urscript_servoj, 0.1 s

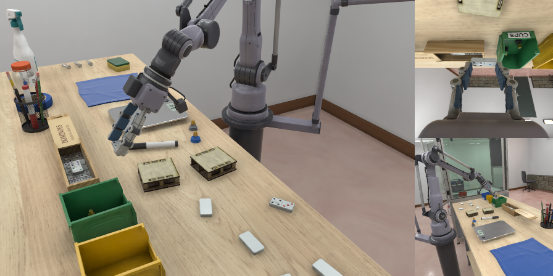R joints 13 6 116 -23 61 41, 477 -191 132, 40 -44 -80, 74 67 0, 50. Camera 1057 182 529, -83 -25 -51, -29 96 0
servoj([0.2234, 0.1056, 2.0299, -0.3993, 1.0592, 0.7144])
rq_move(134)

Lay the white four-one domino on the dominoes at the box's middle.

servoj([0.3768, 0.1299, 2.0097, -0.3054, 0.9929, 0.5198])
rq_move(159)
